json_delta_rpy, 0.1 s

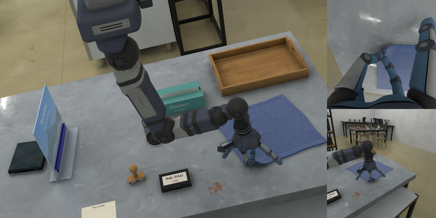R 347 -81 35, 11 -2 -99, 52 85 4, 0, tips 0 -6 147, 103 0 138, 1 9 146, -103 0 139. Base. Camera 119 -1269 1320, -2 78 -63, 98 -12 -18

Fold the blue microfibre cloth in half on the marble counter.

{"arm": {"position": {"x": -2.5, "y": 4.1, "z": 14.2}, "rotation": {"roll": -0.8, "pitch": -3.1, "yaw": 1.2}, "index": {"index_x": -2.1, "index_y": 0.0, "index_z": 1.4}, "ring": {"ring_x": 1.8, "ring_y": 0.0, "ring_z": 1.7}}}
